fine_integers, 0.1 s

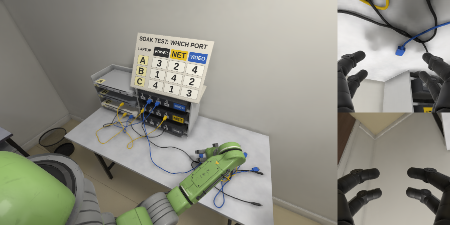R 503 -431 1101, 50 -35 -79, 57 82 0, 40, tips 18 -28 131, 18 28 130, -18 28 131, -18 -28 131. L 581 27 875, 47 28 -84, -51 86 0, 95, tips 18 55 147, 18 -55 147, -18 -55 146, -18 55 146. Base. Head 25 41. Camera 109 34 1541, 68 32 -66, 42 -91 0
50269,-43077,110069,7517,23844,-2577,3997,1842,-2812,13063,1842,2785,13046,-1842,2769,13081,-1842,-2795,13052,58068,2747,87523,-6877,24873,2025,9457,1815,5528,14677,1842,-5529,14669,-1842,-5546,14637,-1842,5498,14644,0,0,0,4345,7214

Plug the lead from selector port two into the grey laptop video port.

50259,-43072,110074,7511,23830,-2590,3990,1842,-2808,13064,1842,2793,13038,-1842,2777,13073,-1842,-2801,13043,58233,3217,87452,-6544,24956,1944,8745,1815,5028,14677,1842,-5029,14669,-1842,-4946,14637,-1842,4898,14644,17,3,1,4325,7215
